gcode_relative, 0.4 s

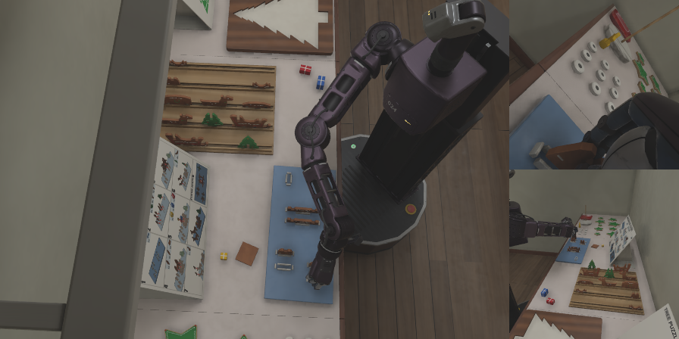R 556 197 62, 21 -13 -97, 70 72 6, 6, tips 13 29 104, 20 47 106, 6 48 105, -8 34 53, -18 33 48. Base. Camera 843 269 1485, -23 -29 -93, -80 60 0

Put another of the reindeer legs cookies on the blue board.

G91 G1 X-1.4 Y1.5 Z-4.2 A1.0 B-1.4 C-1.7 S0.0
M100 (thumb) 0.1 3.0 -0.2
M100 (index) -0.6 -1.1 -0.4
M100 (middle) -0.9 -0.9 -0.6
M100 (ring) 0.0 0.0 -2.1
M100 (little) -0.2 0.0 -2.2
